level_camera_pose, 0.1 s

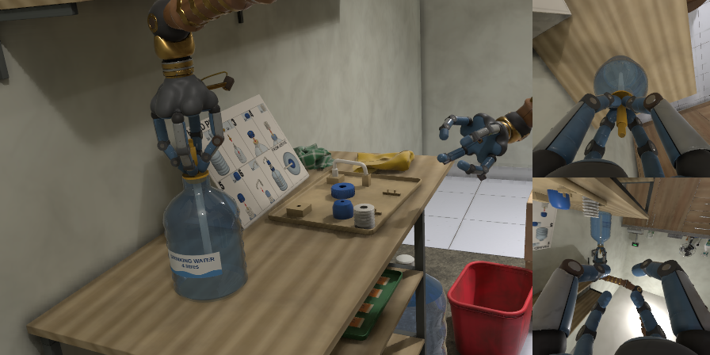R 419 451 1397, -77 -3 -63, 51 -62 -59, 60, tips 0 -40 179, 40 0 179, 0 39 179, -40 0 179. L -180 344 1128, 2 100 -1, 99 -2 -11, 9, tips 0 14 178, 14 0 178, 1 -14 178, -15 -1 178. Camera 615, -3 32 95, 99 10 0
R605613599423497437551438441060t500500500i500500500m500500500r500500500 L455586532502600499599498489009t500500500i500500500m500500500r500500500

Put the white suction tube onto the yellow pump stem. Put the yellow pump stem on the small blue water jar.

Ri500501500 L455586532502600499599498489000t500481488i473499482m499527481r528502481
